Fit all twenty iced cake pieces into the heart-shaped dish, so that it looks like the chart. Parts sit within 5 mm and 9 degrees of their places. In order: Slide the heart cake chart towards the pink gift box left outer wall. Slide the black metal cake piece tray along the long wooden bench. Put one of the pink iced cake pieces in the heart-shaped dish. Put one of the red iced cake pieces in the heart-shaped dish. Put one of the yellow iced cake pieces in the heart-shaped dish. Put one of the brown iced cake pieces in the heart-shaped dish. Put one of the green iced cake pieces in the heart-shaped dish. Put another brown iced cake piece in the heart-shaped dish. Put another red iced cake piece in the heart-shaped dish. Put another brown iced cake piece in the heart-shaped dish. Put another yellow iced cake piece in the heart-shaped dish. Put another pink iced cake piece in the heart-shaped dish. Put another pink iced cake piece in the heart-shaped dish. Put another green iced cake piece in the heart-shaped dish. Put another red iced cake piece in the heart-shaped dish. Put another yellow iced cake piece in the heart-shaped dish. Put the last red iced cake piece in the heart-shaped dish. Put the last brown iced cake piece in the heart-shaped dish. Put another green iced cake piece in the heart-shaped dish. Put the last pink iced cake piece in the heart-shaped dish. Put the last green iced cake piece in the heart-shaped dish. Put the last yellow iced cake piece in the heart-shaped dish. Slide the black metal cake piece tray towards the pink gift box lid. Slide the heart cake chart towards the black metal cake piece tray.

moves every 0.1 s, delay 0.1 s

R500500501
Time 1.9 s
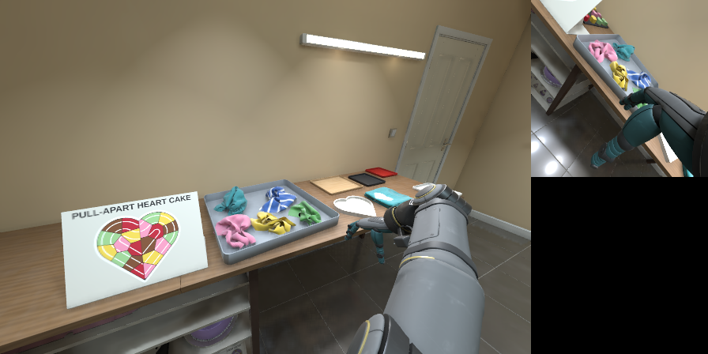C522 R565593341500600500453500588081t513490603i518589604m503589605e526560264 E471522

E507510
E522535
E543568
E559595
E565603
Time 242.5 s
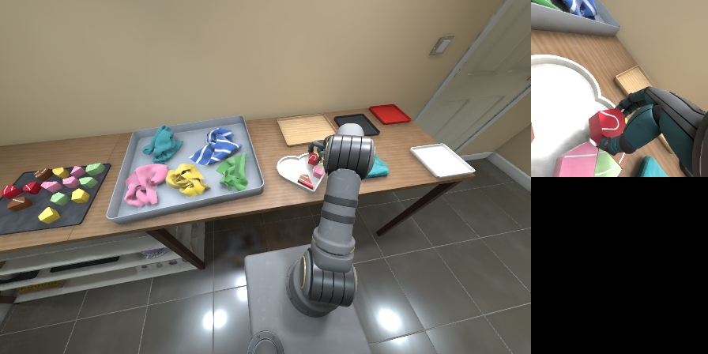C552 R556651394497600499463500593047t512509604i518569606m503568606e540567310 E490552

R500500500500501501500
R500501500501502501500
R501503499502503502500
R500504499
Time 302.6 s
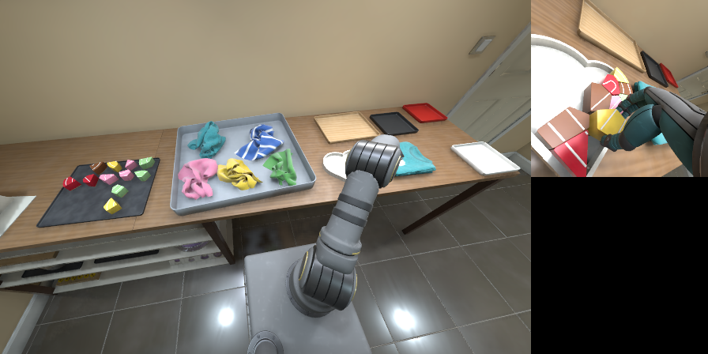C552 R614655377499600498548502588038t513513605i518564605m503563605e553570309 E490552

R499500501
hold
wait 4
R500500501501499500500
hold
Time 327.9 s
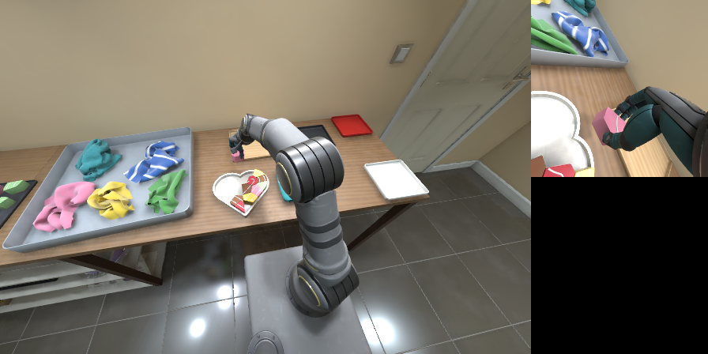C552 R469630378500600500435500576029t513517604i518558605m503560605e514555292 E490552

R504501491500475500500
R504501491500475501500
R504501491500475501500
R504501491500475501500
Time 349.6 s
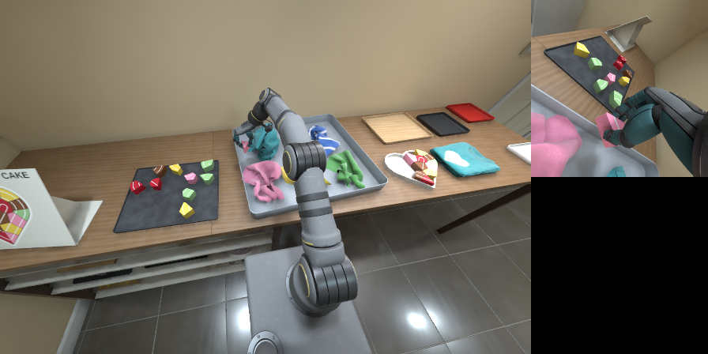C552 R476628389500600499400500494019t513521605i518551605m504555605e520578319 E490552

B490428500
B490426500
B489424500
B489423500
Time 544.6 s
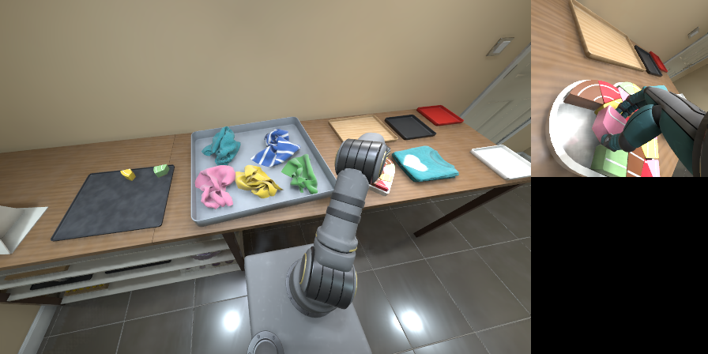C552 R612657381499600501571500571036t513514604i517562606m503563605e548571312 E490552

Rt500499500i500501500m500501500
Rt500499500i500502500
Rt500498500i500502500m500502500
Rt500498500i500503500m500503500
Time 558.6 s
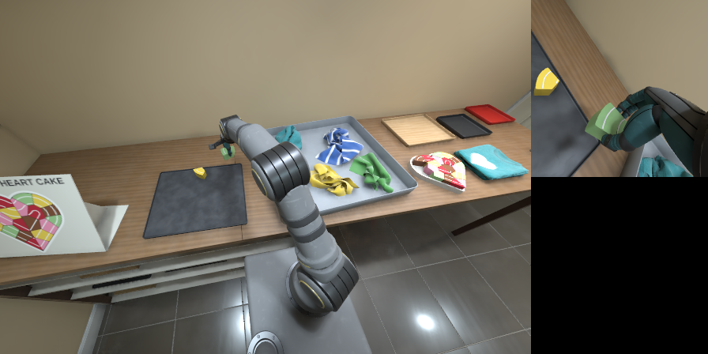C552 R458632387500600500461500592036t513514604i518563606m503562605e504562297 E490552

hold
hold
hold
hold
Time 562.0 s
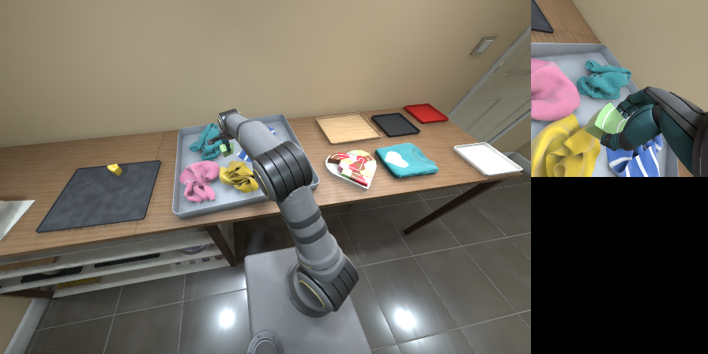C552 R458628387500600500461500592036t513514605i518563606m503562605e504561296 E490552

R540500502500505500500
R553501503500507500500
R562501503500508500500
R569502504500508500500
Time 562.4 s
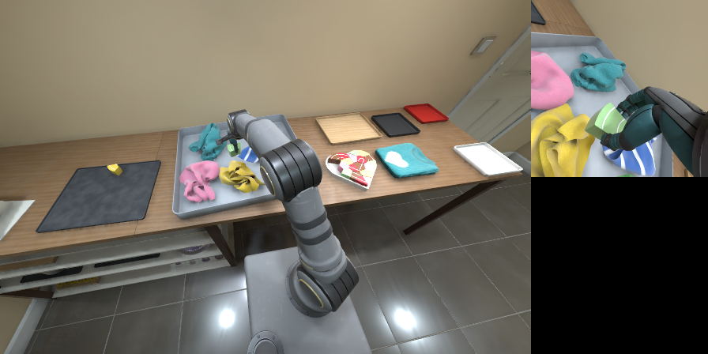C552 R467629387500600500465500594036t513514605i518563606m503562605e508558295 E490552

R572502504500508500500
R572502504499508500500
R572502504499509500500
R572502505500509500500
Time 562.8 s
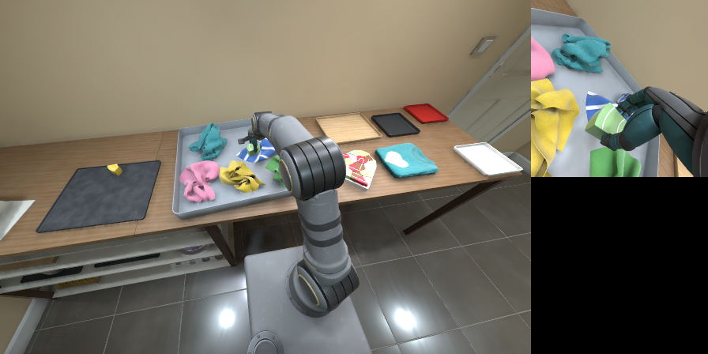C552 R488629388500600500473500596036t513514605i518563606m503562605e516555293 E490552

R572503505500509500500
R572502505500509500500
R572502505500509500500
R572501505500509499500
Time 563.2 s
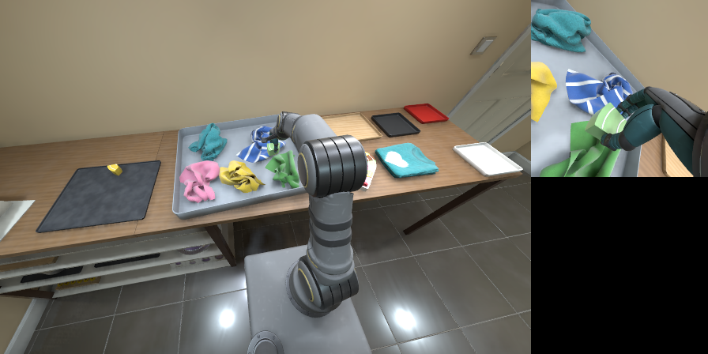C552 R510630389499600500482500598036t513514605i518563606m503562605e523553292 E490552

R571501504500509499500
R571502504500509499500
R570502504500508500500
R571502505500509500500
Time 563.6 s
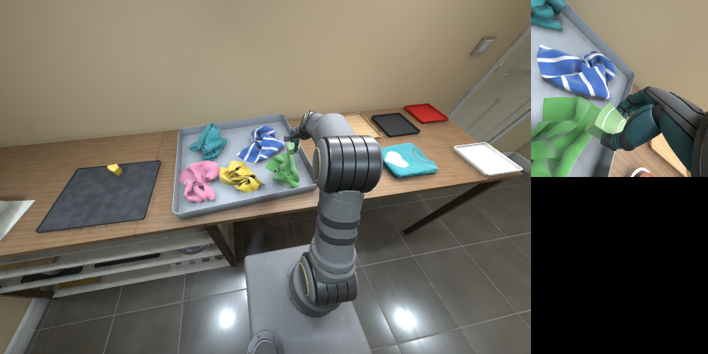C552 R532631390500600500491500600035t513514605i518563606m503562605e529553293 E490552

R571501505500509500500
R572501505500509500500
R572501504500509500500
R572502504500509500500
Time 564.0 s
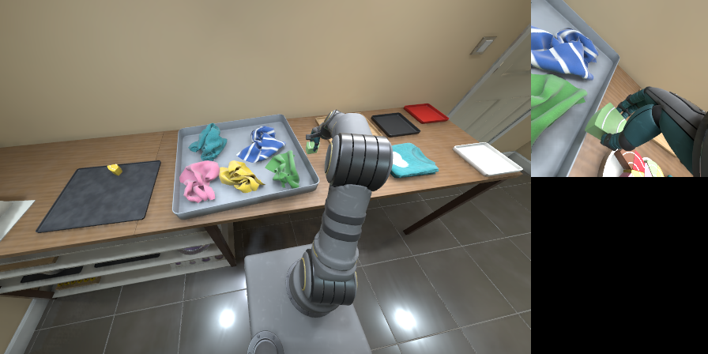C552 R553631392500600500501500600035t513514605i518563606m503562605e535555296 E490552

R569506504500508500500
R561519504500507500500
R550534504501506501500
R533546503
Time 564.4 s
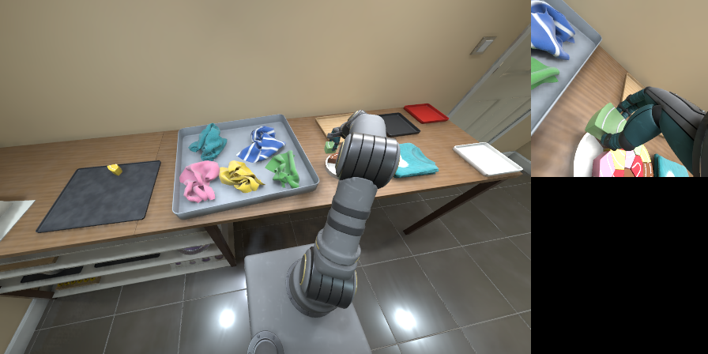C552 R574633393499600500509500600035t513514605i518563606m503562605e542559301 E490552

R518550501501503502500e518520516
R507542500
R502531499
R501518500
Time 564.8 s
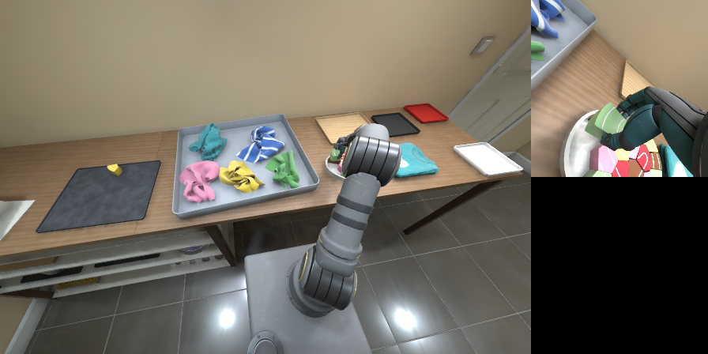C552 R582647393498600500513500599035t513514605i518563606m503562605e548565306 E490552

hold
R500503500
hold
hold
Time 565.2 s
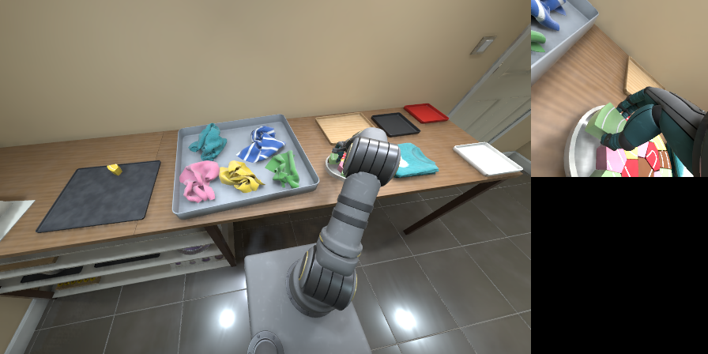C552 R583652393497600501513500599035t513514605i518563606m503562605e550567307 E490552

hold
hold
hold
R499499500
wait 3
R500500500500499501500
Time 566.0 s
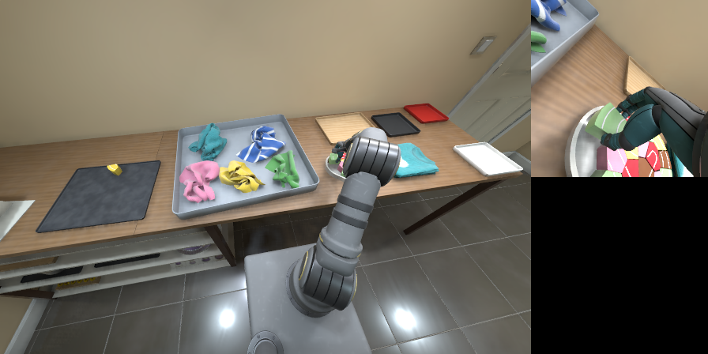C552 R583651393497600501513500599035t513514605i518563606m503562605e550567307 E490552

hold
R500501500
R499502500499499502500
R499503500499498502500
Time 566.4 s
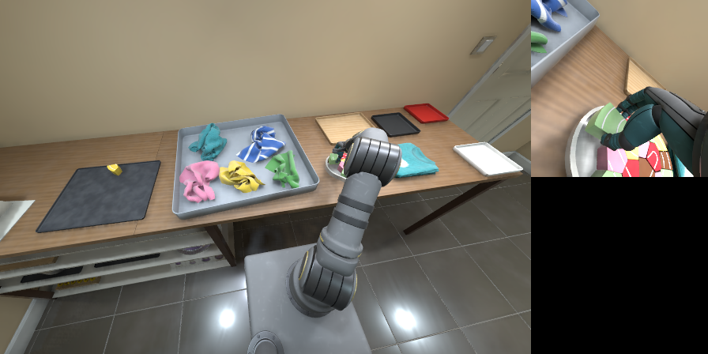C552 R582652393497600501513500599035t513514605i518563606m503562605e550567307 E490552

R499505500
R500506500
R500507500
R500506500
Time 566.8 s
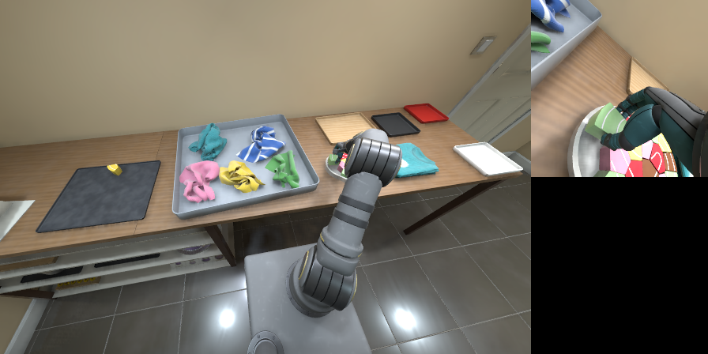C552 R582653393495600500511501599035t513514605i518563606m503562605e551568307 E490552

R500506500
R500506499
R501505500
R502504501
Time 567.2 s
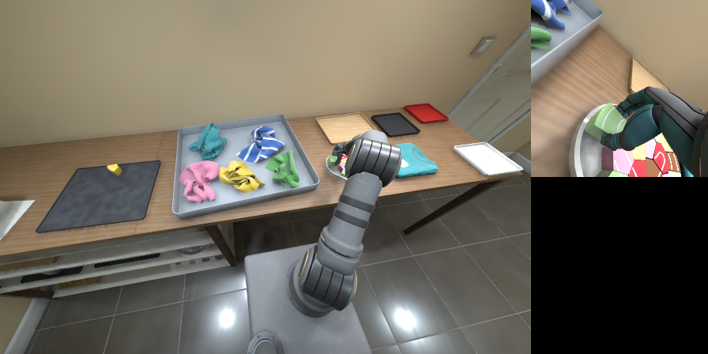C552 R582655393495600500511501599035t513514605i518563606m503562605e552569308 E490552

hold
R501501502
R501500501
hold
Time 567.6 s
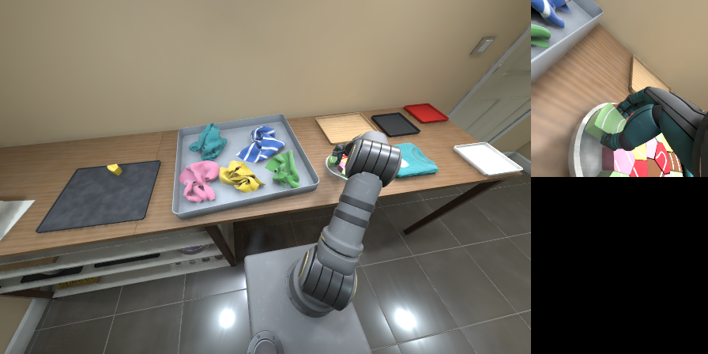C552 R583656393495600500511501599035t513514605i518563606m503562605e552569308 E490552

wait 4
R501500501500501501500
hold
R501501501
R501501501t499506499i500495499
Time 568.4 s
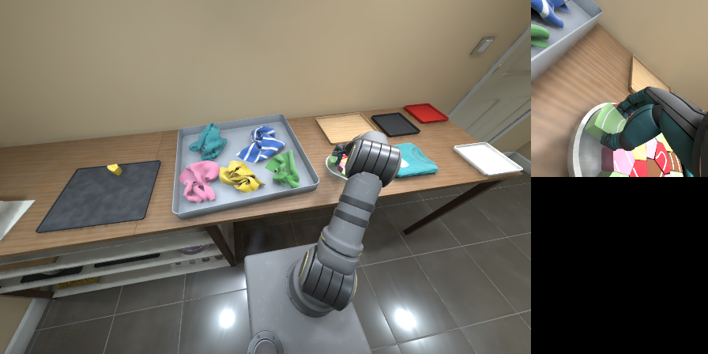C552 R583656393494600500511501599035t513514605i518563606m503562605e553570309 E490552

R501502500
hold
R500501500
hold
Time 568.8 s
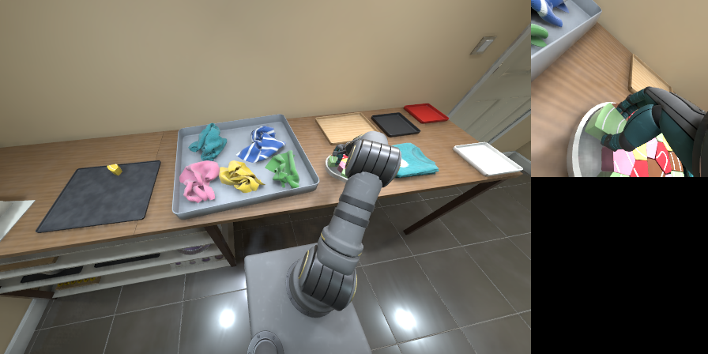C552 R583657394494600500512501599035t512514605i518562605m503562605e553570309 E490552

hold
hold
R499501500
Rt501506499m500498500
Rt501505499i500497499m500499500
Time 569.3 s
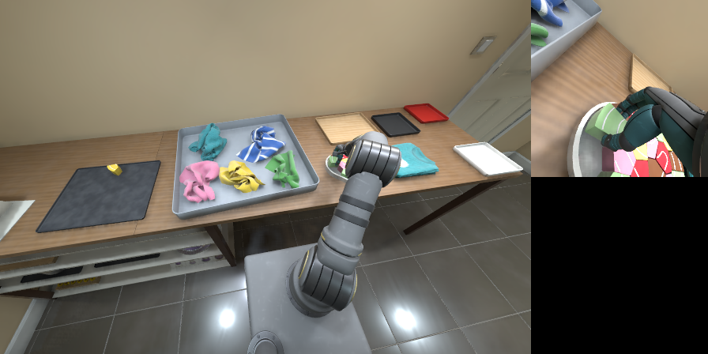C552 R583657394494600500512501599035t512514605i518562605m503561605e553570309 E490552

Rt500502500i500499500
R500501500499500500500t500499500i500501500m500501500
Rt500499500i500501500m500502500
Rt500498500i500502500m500503500
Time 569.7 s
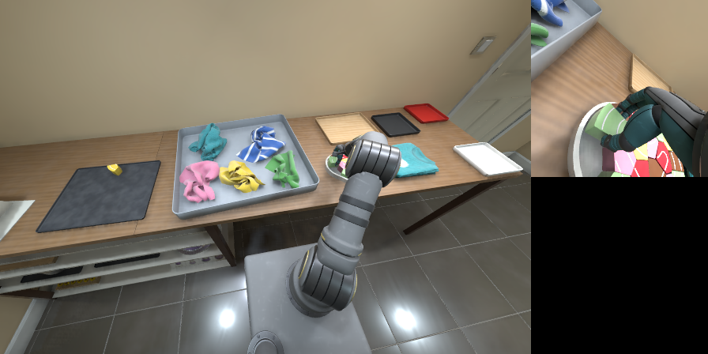C552 R583657394494600500512501599037t512513605i518563605m503562605e553570309 E490552

Rt500498500i500503500m500504500
Rt500498500m500504501
Ri500503500m500504501
Rm500504501
Ri500501500
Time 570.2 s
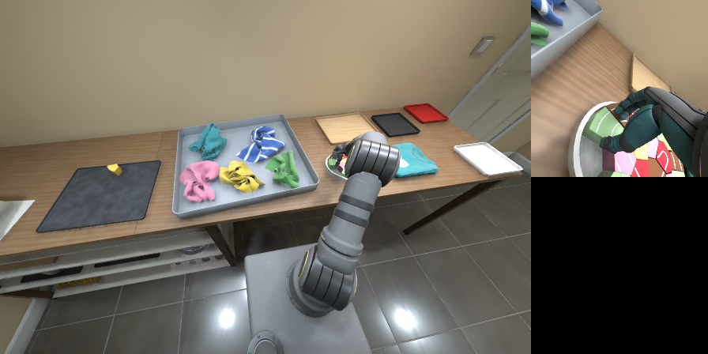C552 R583657394494600499512501599042t512510605i518567605m503564605e553570309 E490552

Rm500504501
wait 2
R500496501
R499489500m500503501
R497477501
R491466500500501500500m501500500
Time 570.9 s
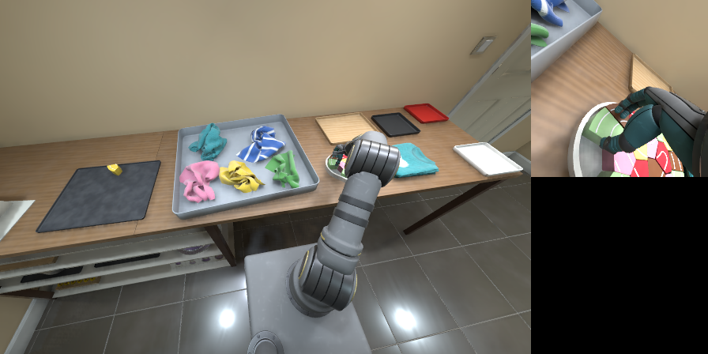C552 R583656394494600499512502599045t512510605i518567605m503568606e552570309 E490552

R476463500500504499500t500501500m500499500
R460466499500507499500
R447471498500509498500
R441475498500510498500
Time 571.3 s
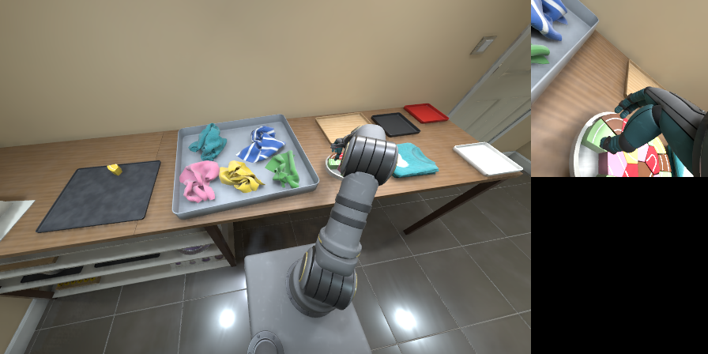C552 R578646394495600499515501599044t512511605i518567605m503568606e546564306 E490552

R438478497500511498500
R437478498500511499500
R437478498500511499500
R437478498500511499500i500501500
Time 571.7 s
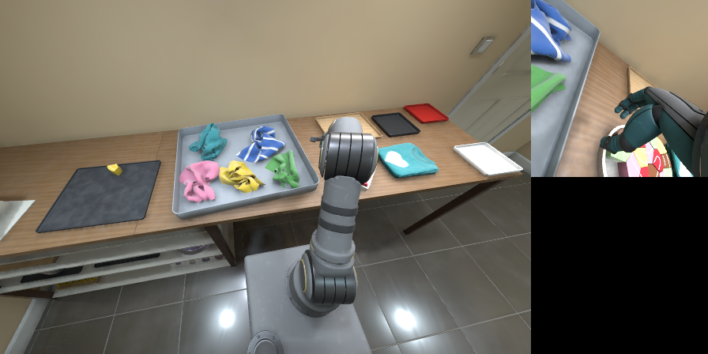C552 R559639393497600500526501597044t512511605i518567605m503568606e532558301 E490552

R438479497500511498500
R437480497500511498500m500501500
R437482497500511498500e452504485
R435485498500511499500
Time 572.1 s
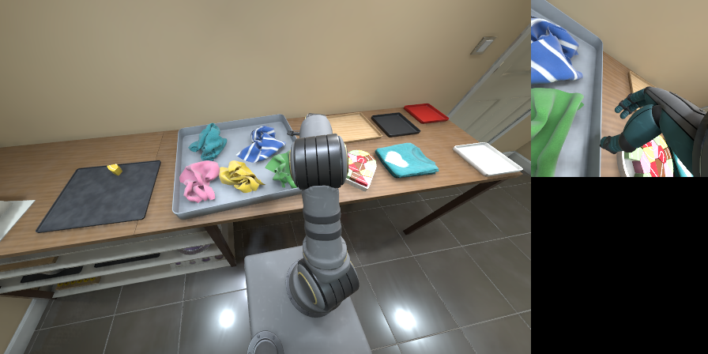C552 R540633393498600500537501593044t512511605i518568605m503568606e517556297 E490552

R434489498500512499500
R433493498500512500500t500499500
R434496498500512500500
R434498497500511500500i500501500
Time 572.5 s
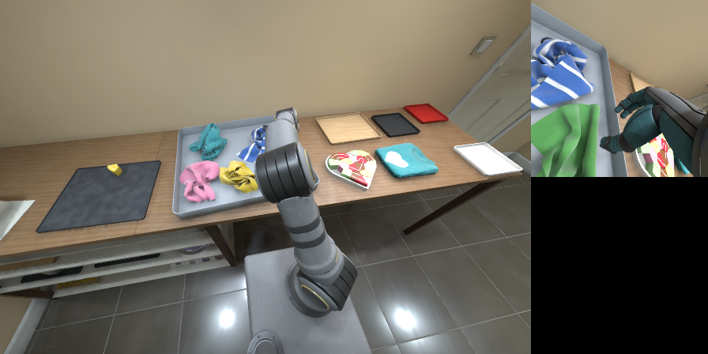C552 R521629392499600500548500588045t512511605i518568605m503568606e504559293 E490552

R434499497500511500500
R434499497500511500500
R434499497500512500500
R435499497500512500500m500501500
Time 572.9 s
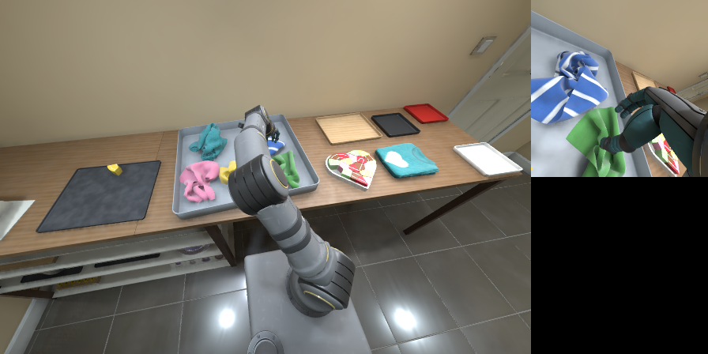C552 R500628392499600500558500581046t512510605i518569605m503568606e493566292 E490552

R440500498500511500500
R446500498499509500500
R459501498499507500500
R471501498
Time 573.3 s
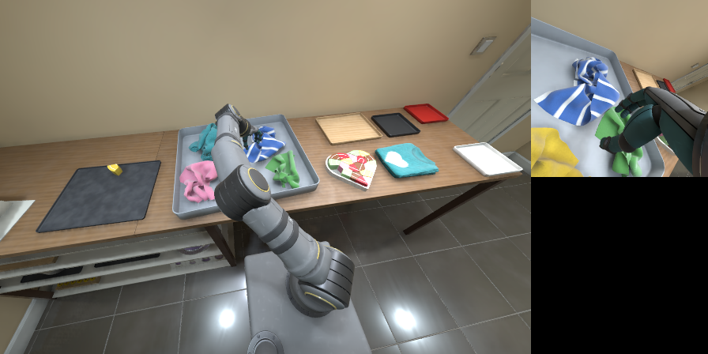C552 R481628391500600501567500574046t512510605i518569605m503569606e486575294 E490552

R484501498500503501500
hold
R498499500
hold
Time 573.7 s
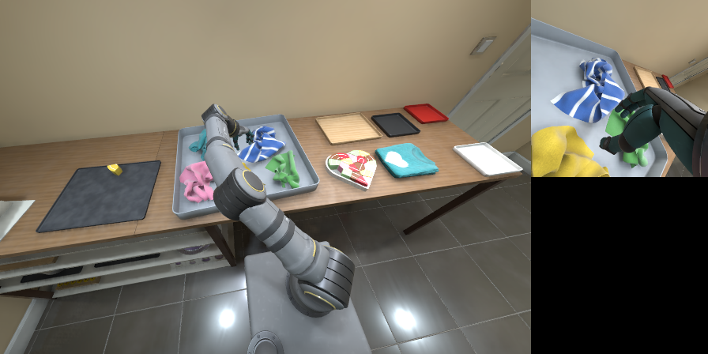C552 R474629391499600500571500571046t512510605i518569605m503569606e484579296 E490552

R501499501500500500500
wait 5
R502499501
hold
hold
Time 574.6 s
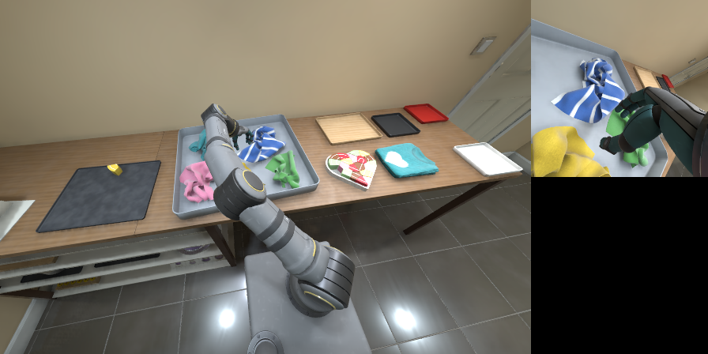C552 R474628391499600500571500571046t512510605i518569605m503569606e484579296 E490552

hold
hold
B500501500
B501506500
B502514500
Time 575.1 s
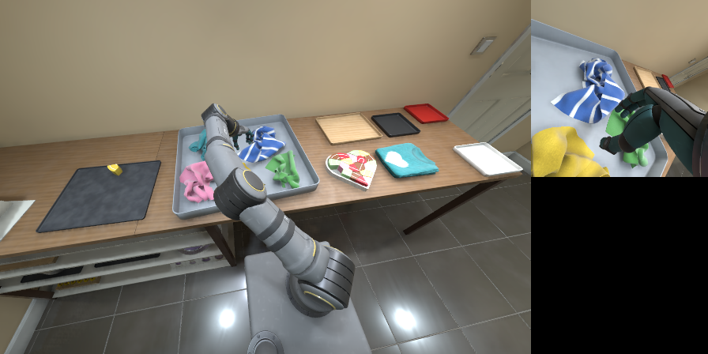C552 R474628391499600500571500571046t512510605i518569605m503569606e484579296 E490552

B503522500
B504529500
B505535499
B506542499
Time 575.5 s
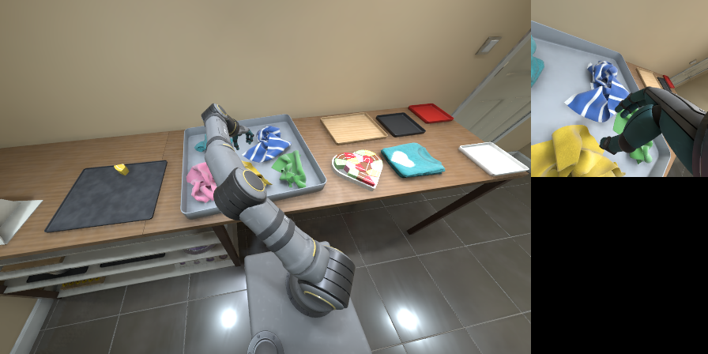C552 R473628391499600500571500571046t512510605i518569605m503569606e485579297 E490552

B507549499
B508555500
B509559499
B510564499
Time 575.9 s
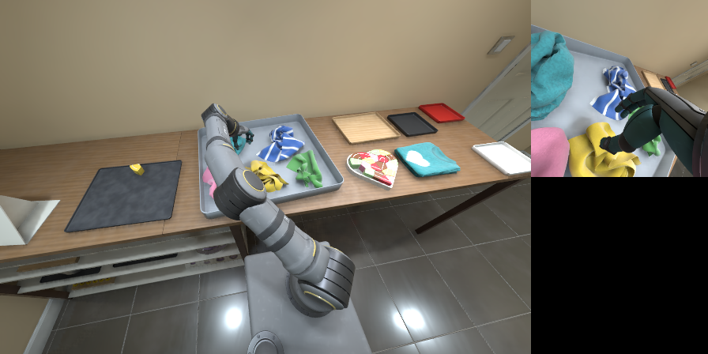C552 R474628391499600500571500571046t512510605i518569605m503569606e487579297 E490552

B510568499
B510571499
B511574499
B511576499
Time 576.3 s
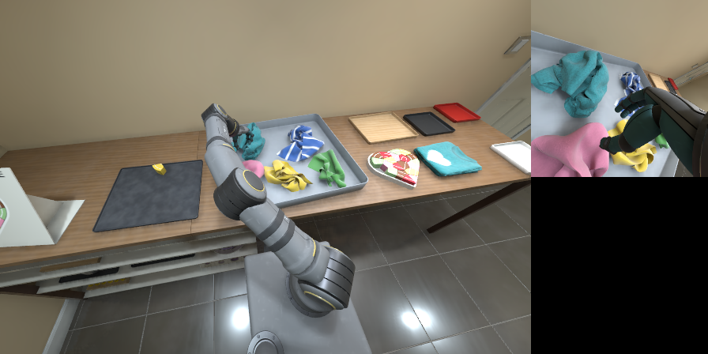C552 R474628391499600500571500571046t512510605i518569605m503569606e488579297 E490552

B511577499
B511576499
B511576499
B511575499
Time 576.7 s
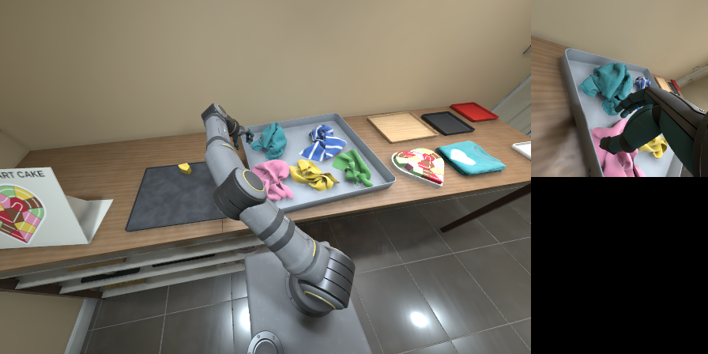C552 R474628391499600500571500571046t512510605i518569605m503569606e488579297 E490552

B511573499
B511570499
B510566499
B509562500
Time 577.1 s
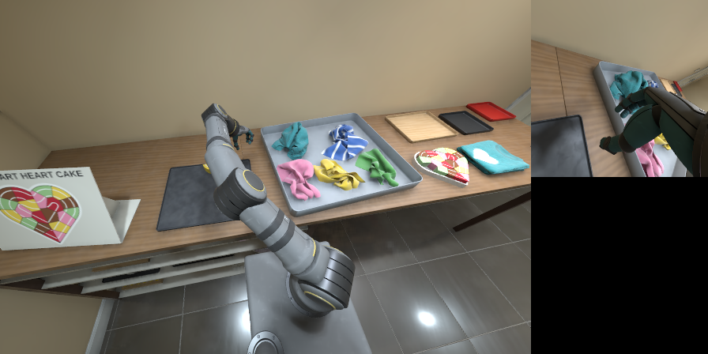C552 R474628391499600500571500571046t512510605i518569605m503569606e488579296 E490552

B508558500
B507552499
B507546499
B506539500
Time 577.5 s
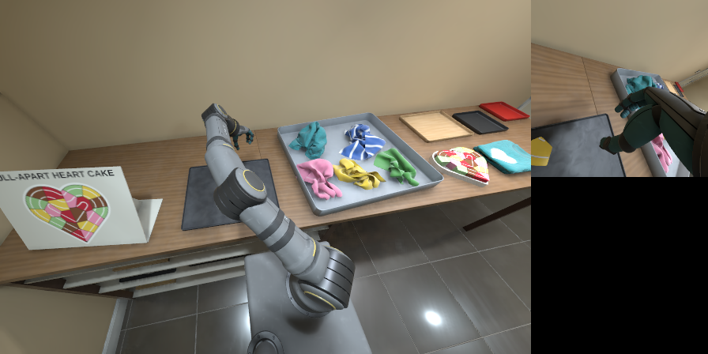C552 R474628391500600500571500571046t512510605i518569605m503569606e487579297 E490552

B505533500
B503526499
B502519499
B502511500
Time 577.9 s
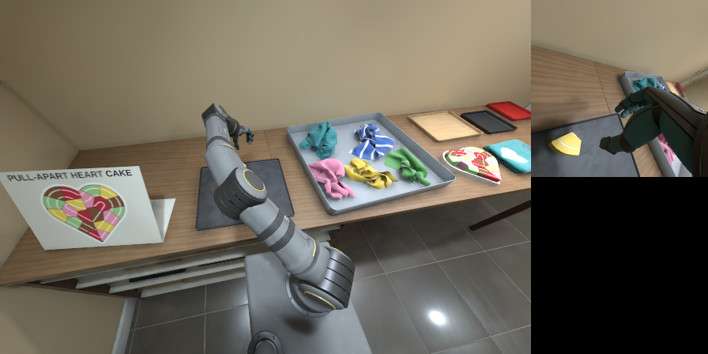C552 R474628391499600500571500571046t512510605i518569605m503569606e486579296 E490552

hold
hold
hold
hold
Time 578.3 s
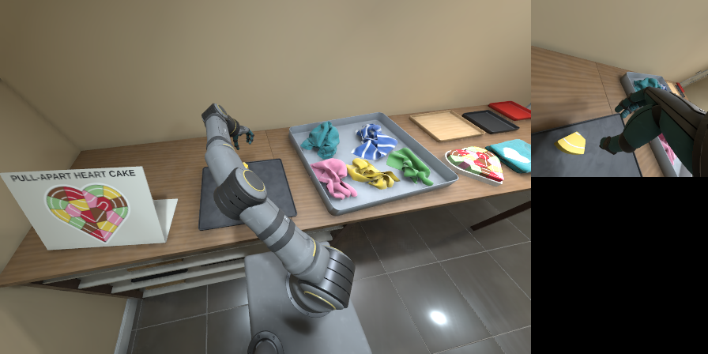C552 R474628391499600500571500571046t512510605i518569605m503569606e484579296 E490552

hold
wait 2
R501504500
R500509499
R498519497
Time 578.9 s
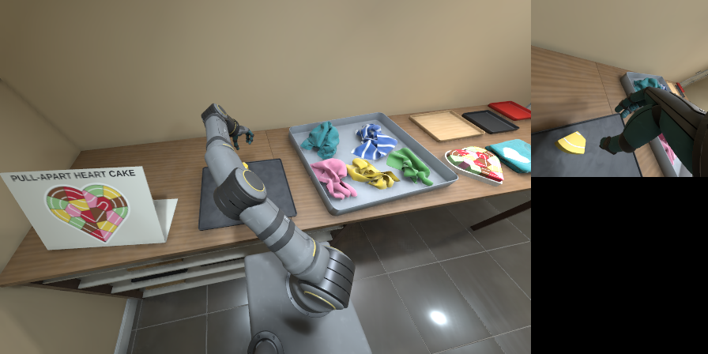C552 R474628391499600500571500571046t512510605i518569605m503569606e484579296 E490552

R496529496500499500500
R496540496
R496547496
R497547497
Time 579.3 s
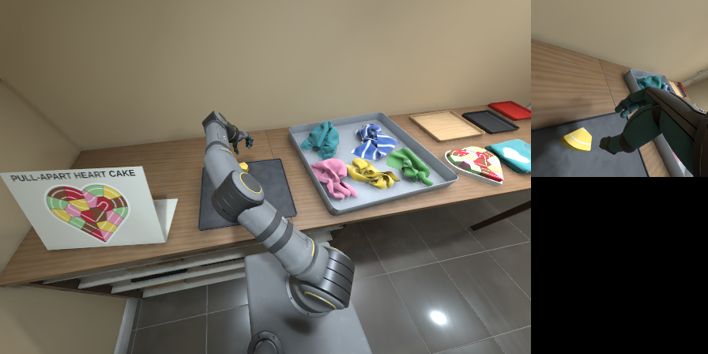C552 R473636390499600500570500571046t512510605i518569605m503569606e482581296 E490552

R499544498
R501534499
R501525499
R501514499
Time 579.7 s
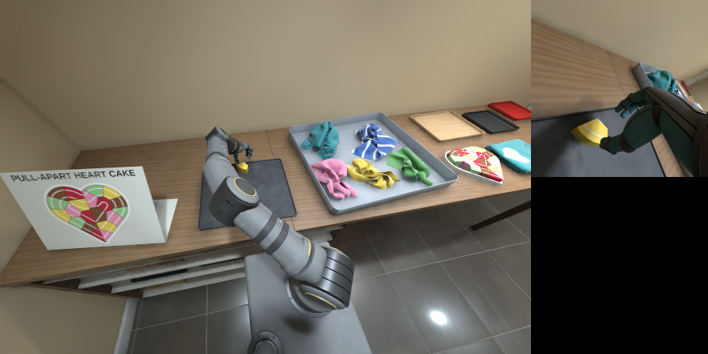C552 R472650389500600500570500571046t512510605i518569605m503569606e480585296 E490552

hold
R501502500
hold
hold
